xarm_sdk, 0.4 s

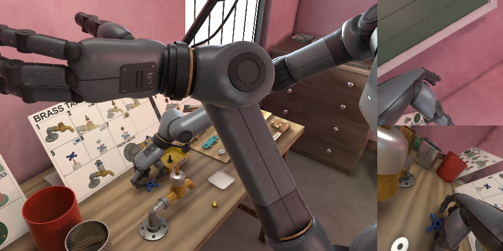R 661 -151 16, 0 0 -100, 78 62 0, 28, tips 17 16 108, 27 77 109, 6 44 75, -13 40 67. L 621 245 624, 93 -33 17, -33 -94 -2, 96, tips 17 13 122, 29 -106 123, 6 -107 125, -18 -107 121. Base. Camera 408 544 721, 14 -82 -55, -98 -17 0
right.set_servo_cartesian([660.7, -151.4, 15.8, 179.9, -0.1, 128.6])
right.set_gripper_position(245)
right.move_thumb(17.2, 16.0, 108.4)
right.move_index(26.7, 76.5, 109.1)
right.move_middle(5.6, 43.6, 74.8)
right.move_ring(-13.1, 40.1, 66.5)
left.set_servo_cartesian([621.4, 245.4, 624.4, -6.0, -80.1, 166.5])
left.set_gripper_position(850)
left.move_thumb(16.9, 12.6, 122.0)
left.move_index(29.1, -106.0, 123.5)
left.move_middle(5.6, -106.9, 124.6)
left.move_ring(-18.0, -107.0, 121.0)
base.move(0.0, 0.0, 0.0)

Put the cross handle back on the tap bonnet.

right.set_servo_cartesian([660.5, -151.5, 15.8, 179.9, -0.1, 128.5])
right.set_gripper_position(207)
right.move_thumb(17.3, 19.3, 107.4)
right.move_index(26.4, 71.7, 108.4)
right.move_middle(5.6, 43.6, 74.7)
right.move_ring(-13.2, 40.1, 66.6)
left.set_servo_cartesian([621.3, 245.2, 624.5, -5.9, -80.0, 166.4])
base.move(0.0, -0.1, 0.0)
